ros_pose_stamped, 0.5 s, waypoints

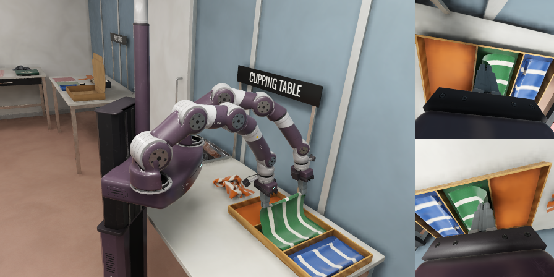R 409 193 158, 9 10 -99, -71 70 0, 2. L 568 366 158, 20 7 -98, 71 -70 10, 2. Base. Camera 434 -992 885, -22 91 -36, 96 26 6
right_pose: {position: {x: 0.4093, y: 0.1927, z: 0.1576}, orientation: {x: -0.386, y: 0.920, z: 0.028, w: 0.062}}
right_gripper: {position: 0.0018}
left_pose: {position: {x: 0.5676, y: 0.3660, z: 0.1585}, orientation: {x: 0.916, y: 0.387, z: 0.104, w: 0.008}}
left_gripper: {position: 0.0018}
base: {forward: 0.0000, left: 0.0000, turn_left: 0.000}

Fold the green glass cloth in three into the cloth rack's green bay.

right_pose: {position: {x: 0.4138, y: 0.1896, z: 0.1401}, orientation: {x: -0.386, y: 0.920, z: 0.027, w: 0.061}}
right_gripper: {position: 0.0000}
left_pose: {position: {x: 0.5722, y: 0.3629, z: 0.1405}, orientation: {x: 0.916, y: 0.387, z: 0.105, w: 0.008}}
left_gripper: {position: 0.0000}
base: {forward: -0.0002, left: 0.0001, turn_left: 0.000}
